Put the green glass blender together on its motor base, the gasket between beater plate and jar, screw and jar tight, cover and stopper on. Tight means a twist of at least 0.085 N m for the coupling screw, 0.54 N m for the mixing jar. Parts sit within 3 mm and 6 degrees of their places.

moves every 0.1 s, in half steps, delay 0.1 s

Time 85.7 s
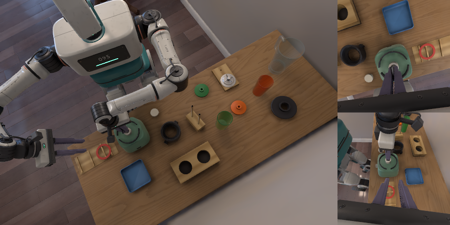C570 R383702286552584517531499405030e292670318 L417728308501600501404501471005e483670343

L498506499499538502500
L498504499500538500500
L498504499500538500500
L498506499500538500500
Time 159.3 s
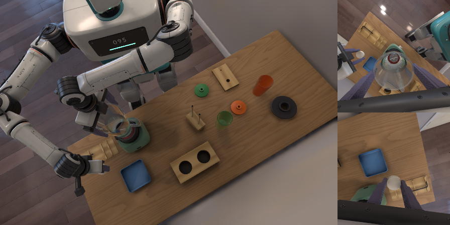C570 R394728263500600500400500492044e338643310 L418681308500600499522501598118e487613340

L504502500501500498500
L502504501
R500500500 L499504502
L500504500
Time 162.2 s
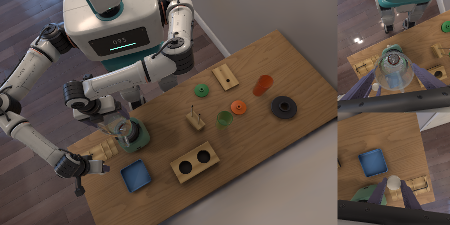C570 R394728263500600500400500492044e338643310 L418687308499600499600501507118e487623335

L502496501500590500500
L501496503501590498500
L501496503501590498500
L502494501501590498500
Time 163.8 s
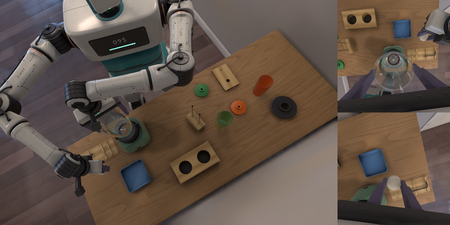C570 R394728263500600500400500492044e338643310 L417688308500600500408500462118e488634332

L501496503501590498500
L502496501501590498500
L502496501501590498500
L502496501501590498500
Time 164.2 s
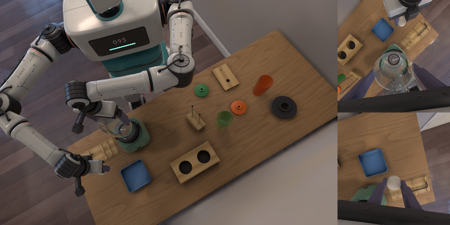C570 R394728263500600500400500492044e338643310 L417688308500600500405500531118e488636331

L502496501501590498500
L502496501501588498500
L501496503499558497500
L501496503499522497500
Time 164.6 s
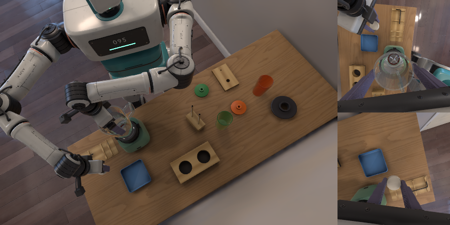C570 R394728263500600500400500492044e338643310 L417688308501600500439501579118e487637331

L502496501
hold
L502502501500500500514
hold
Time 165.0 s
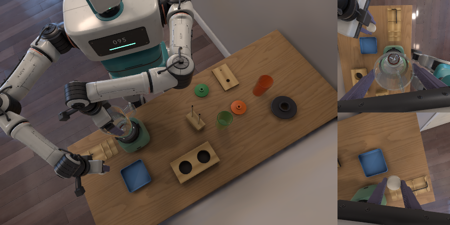C570 R394728263500600500400500492044e338643310 L417688308501600500440501580118e487637331

hold
hold
L500502500500496500500
L500502500500460500500e504476504
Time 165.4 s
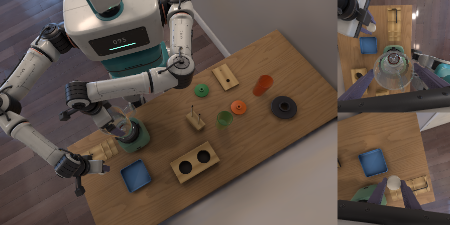C570 R394728263500600500400500492044e338643310 L417688308501600500439501579128e487637331

L500500500500414500500
L500498500500392500500
L498500499500388500500
L498500499500386500500
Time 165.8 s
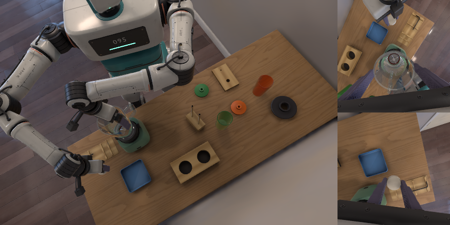C570 R394728263500600500400500492044e338643310 L417688308501600500401501516128e488632332

L497500501500386500500
L499500502500388500500e502482505
L500500500500388500500
L500498500500386500500
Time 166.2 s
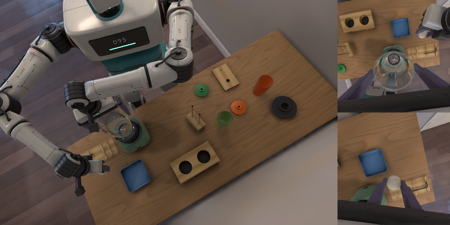C570 R394728263500600500400500492044e338643310 L417688308501600501424501435128e487629333

L500498500499386502500
L501500498499388502500
L500500500500388500500
L500498500500386500500
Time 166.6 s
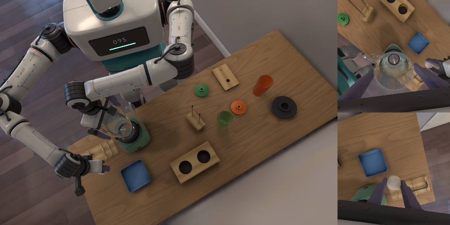C570 R395728263500600500400500492044e338643310 L418688308500600501502501400128e487626334

L499500502500386500500
L500500500500388500500
L500500500500388500500
L500498500500386500500
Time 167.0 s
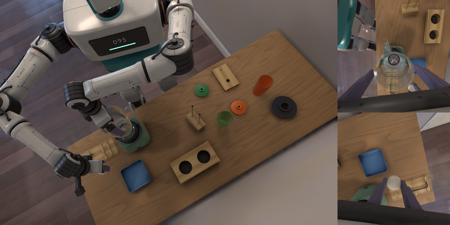C570 R394728263500600500400500492044e338643310 L418688308499600500578501437128e487622335

L500500500500386500500
L501500498498388499500
L501500498498388499500
L500500500500388500500
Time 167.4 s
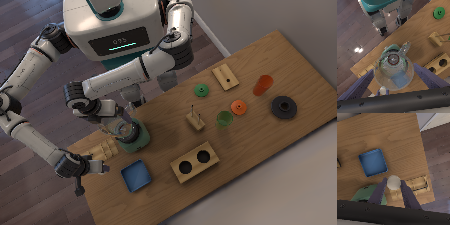C570 R394728263500600500400500492044e338643310 L418688308500600499598500520128e486617337

L502500501500390500500
L500500500500426500500
L499500502500472500460
L500500500500496500460
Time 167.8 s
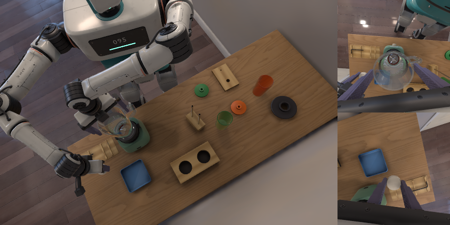C570 R394728263500600500400500492044e338643310 L418688308500600499573501569128e485614339

L501500498500502500460
hold
L500500500500500500460
L502500501500500500490
L502500501500500500490
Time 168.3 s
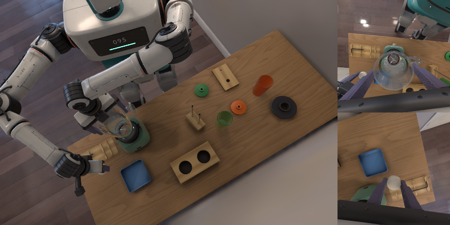C570 R394728263500600500400500492044e338643310 L418688308500600499573501568119e485614339

L502500501500500500490
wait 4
L500502500500514500500
L500506500500550500500
L500510500500580500500
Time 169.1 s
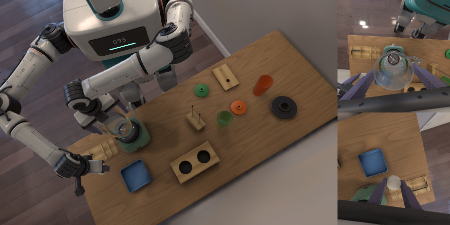C570 R394727263500600500400500492044e338643310 L418688308500600499584501555119e486615338

L502512501500590500500
L502512501500592500500
L502510501500592500500
L502510501500592500500
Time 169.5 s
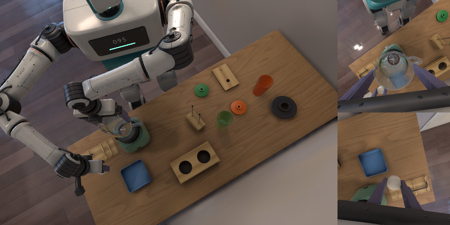C570 R394728263500600500400500492044e338643310 L418688308499600499599501488119e487620336

L502510501500592500500
L502512501500592500500
L502510501500590500500
L502510501500590500500
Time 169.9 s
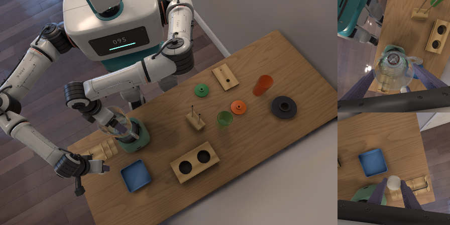C570 R394728263500600500400500492044e338643310 L417689308499600500568500426119e487624335

L502510501501592498500
L502510501501592498500
L502510501501592498500
L502510501501592498500
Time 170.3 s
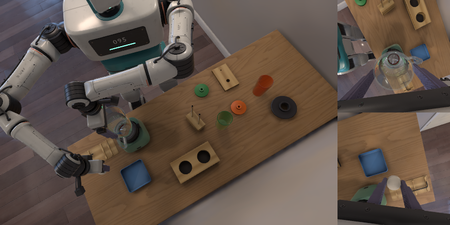C570 R394727263500600500400500492044e338643310 L417689308499600500503500400119e488627334

L503512499501590498500
L503510499501590498500
L503510499501592498500
L503510499501592498500
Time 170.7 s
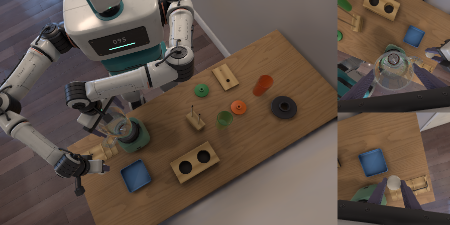C570 R394727263500600500400500492044e338643310 L417689308500600501438501422119e488630333

L503512499501592498500
L503512499501590498500
L503510499501572498500
L503510499501546498500
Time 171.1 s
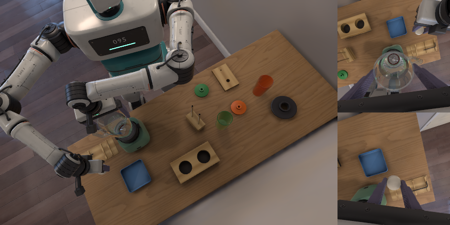C570 R394727263500600500400500492044e338643310 L417689308500600501403501475119e488632332

L503512499501532498500
L503512499501528498500
L503512499501526498500
L501510498501526498500
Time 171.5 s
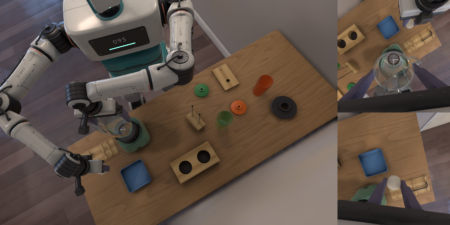C570 R394727263500600500400500492044e338643310 L417689308500600501400501497119e488633332

L501512498501522498500
L501512498501518498500
L501512498501514498500
L501510498501514498500
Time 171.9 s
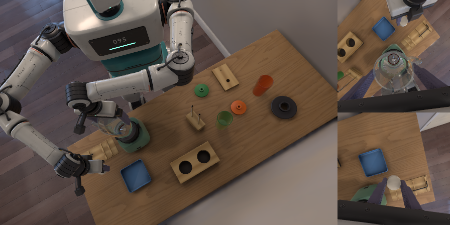C570 R394727263500600500400500492044e338643310 L417689308501600501401501511119e488634332

L501510498501514498500
L501512498501514498500
L501512498501514498500
L501512498500514500500
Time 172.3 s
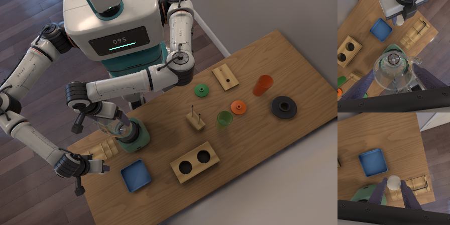C570 R394727264500600500400500492044e338643310 L417689308501600500402501520119e488634332

L501512498500516500500
L501510498501518498500
L501500498500498500500
hold
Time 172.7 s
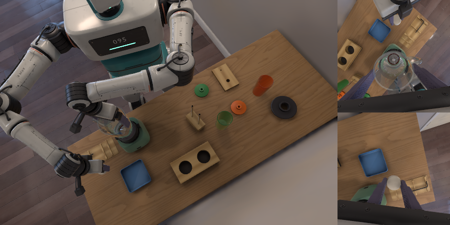C570 R394728263500600500400500492044e338643310 L417689308501600501403500524119e488634332

hold
hold
hold
L500500500500500500515
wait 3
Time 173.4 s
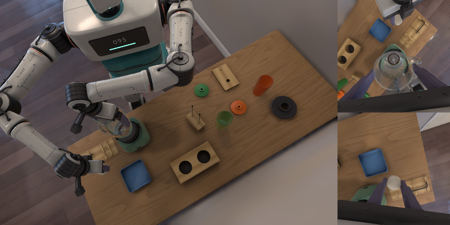C570 R394727263500600500400500492044e338643310 L417689308501600501403500523119e488634332

hold
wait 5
L498502499
hold
hold
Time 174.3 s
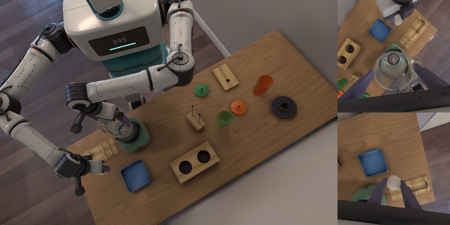C570 R394727263500600500400500492044e338643310 L417689308501600501403501523128e488634332

hold
L500494500
L502486501
L502474501
L504464502500500500460
